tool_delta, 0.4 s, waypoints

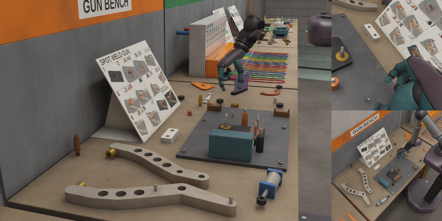R 231 358 1320, 11 98 -16, -98 8 -20, 27, tips 15 18 124, 15 76 125, 6 43 74, -9 40 66, -21 39 60. Base. Camera 487, 0 32 95, 100 1 0

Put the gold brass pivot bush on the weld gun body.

R438472507510518465494t500505499i501494499m501500500r499500499l500500500 B500500500
